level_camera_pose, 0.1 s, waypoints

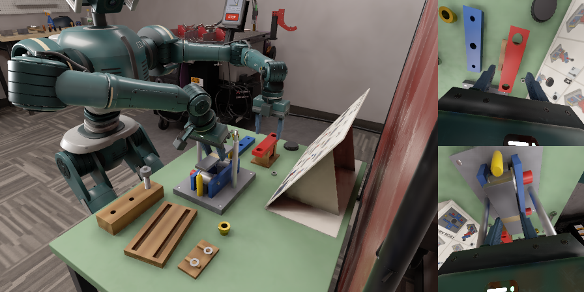R -6 405 679, 23 91 35, -84 0 54, 38. L 173 414 838, 0 100 0, 84 -1 -54, 64. Base. Camera 522, 1 49 87, 100 -1 0
R499601420523591535416500554038 L543604460500600500584499446064 B500500500

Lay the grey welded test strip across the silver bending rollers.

R499602421523591536416500554000 L543603460501600500584499446064 B501500500
